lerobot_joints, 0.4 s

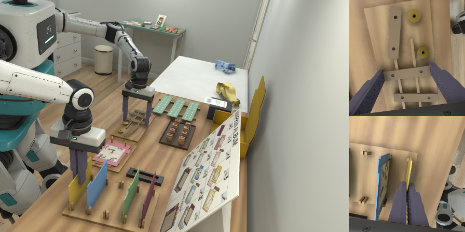R joints -14 108 -5 131 -88 64 -32, 307 -370 79, 0 0 -100, -96 29 0, 4. L joints 82 22 -97 90 83 -80 -42, 467 71 24, 0 0 -100, -93 36 0, 92. Torso joints 355. Base. Camera 426 -960 620, 18 86 -47, 98 -12 14
{"right_j1.pos": -13.8, "right_j2.pos": 108.5, "right_j3.pos": -4.5, "right_j4.pos": 130.6, "right_j5.pos": -87.8, "right_j6.pos": 64.2, "right_j7.pos": -31.8, "right_grip.pos": 3, "left_j1.pos": 82.1, "left_j2.pos": 22.0, "left_j3.pos": -96.7, "left_j4.pos": 89.7, "left_j5.pos": 82.5, "left_j6.pos": -80.4, "left_j7.pos": -42.3, "left_grip.pos": 72, "t1.pos": 354.6, "forward.pos": 0.0, "left.pos": 0.0, "turn_left.pos": 0.0}

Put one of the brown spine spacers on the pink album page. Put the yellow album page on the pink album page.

{"right_j1.pos": -4.1, "right_j2.pos": 110.9, "right_j3.pos": -7.1, "right_j4.pos": 131.3, "right_j5.pos": -80.9, "right_j6.pos": 68.0, "right_j7.pos": -34.5, "right_grip.pos": 0, "left_j1.pos": 86.8, "left_j2.pos": 17.7, "left_j3.pos": -93.9, "left_j4.pos": 91.0, "left_j5.pos": 87.3, "left_j6.pos": -84.6, "left_j7.pos": -37.6, "left_grip.pos": 67, "t1.pos": 353.4, "forward.pos": -0.2, "left.pos": 0.0, "turn_left.pos": 0.0}
